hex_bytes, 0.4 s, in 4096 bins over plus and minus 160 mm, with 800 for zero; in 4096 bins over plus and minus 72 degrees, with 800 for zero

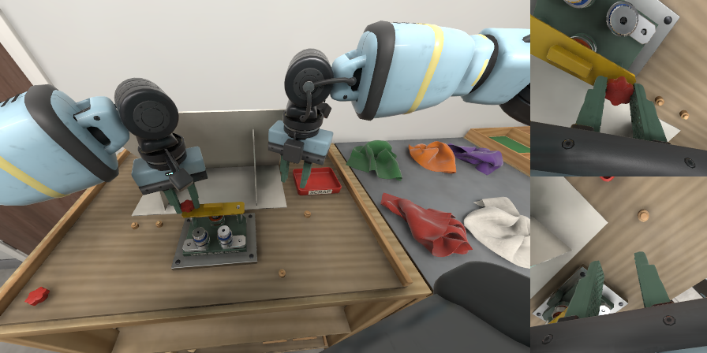R 65 287 317, 0 100 0, 90 0 -44, 34. L -168 314 265, 0 100 0, -92 0 -39, 26. Base. Camera 1290, 0 66 75, 100 0 0

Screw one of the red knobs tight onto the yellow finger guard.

800800800800800800B0B800801801800800841FFF800800800
